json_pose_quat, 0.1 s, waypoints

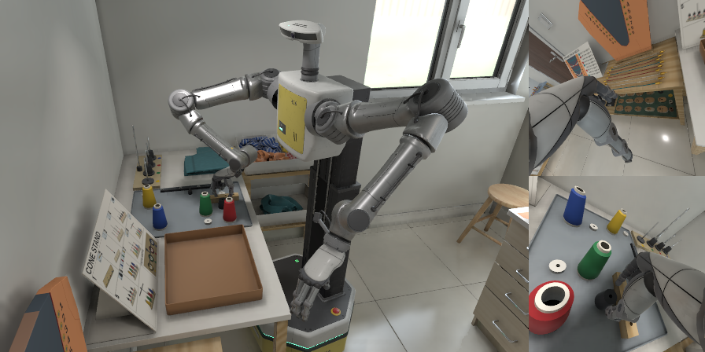R 355 -156 65, 0 0 -100, 74 -67 0, 30, tips 13 19 134, 16 82 135, 7 47 80, -11 43 71. L 378 619 213, 0 0 -100, -92 -40 0, 104, tips 9 10 133, 25 -112 135, 6 -113 135, -11 -113 131. Base. Camera 784 1188 948, -37 -79 -49, -91 42 2
{"right": {"position": [0.355, -0.156, 0.065], "rotation": [0.001, -0.914, -0.405, 0.002], "gripper": 0.030, "thumb": [0.013, 0.019, 0.134], "index": [0.016, 0.082, 0.135], "middle": [0.007, 0.047, 0.080], "ring": [-0.011, 0.043, 0.071]}, "left": {"position": [0.378, 0.619, 0.213], "rotation": [0.001, 0.836, -0.549, 0.000], "gripper": 0.104, "thumb": [0.009, 0.010, 0.133], "index": [0.025, -0.112, 0.135], "middle": [0.006, -0.113, 0.135], "ring": [-0.011, -0.113, 0.131]}, "base": [0.000, 0.000, 0.000]}

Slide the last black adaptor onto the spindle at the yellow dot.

{"right": {"position": [0.356, -0.157, 0.051], "rotation": [-0.002, -0.914, -0.405, -0.001], "gripper": 0.029, "middle": [0.007, 0.047, 0.079]}, "left": {"rotation": [-0.001, 0.834, -0.552, -0.001]}}
